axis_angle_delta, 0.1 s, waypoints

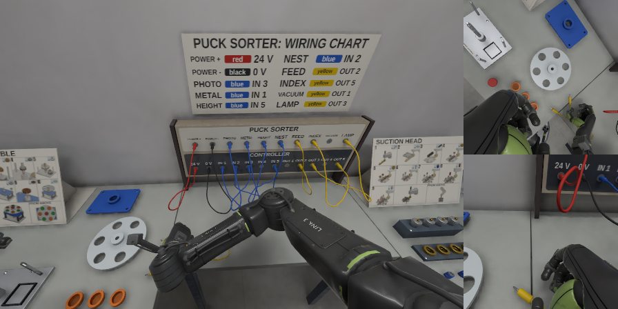R 436 100 37, 31 43 -85, 81 -58 0, 14, tips 17 26 107, 17 67 108, 6 43 75, -10 41 66, -21 40 59. L 349 297 328, -5 -87 -49, -37 -44 82, 14, tips 17 -26 107, 17 -67 107, 6 -44 74, -10 -40 66, -21 -39 60. Base. Head -17 36. Camera 106 -23 610, 77 -24 -59, -29 -96 0

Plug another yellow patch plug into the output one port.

right position: 1.0 1.7 -2.9; gripper: 1.4; thumb: 0.0 0.0 0.0; index: 0.0 0.1 0.0; middle: 0.0 -0.1 0.0; ring: 0.0 0.0 0.0; little: -0.1 0.0 0.0
left position: 0.0 0.0 0.0; rotation: 0.92 -0.08 -0.38 0.1; gripper: 1.4; thumb: 0.0 0.0 0.0; index: 0.0 0.0 0.0; middle: 0.0 0.0 0.0; little: 0.0 0.0 0.0
base: 0.0 -0.1 0.0
head: 0.6 0.0
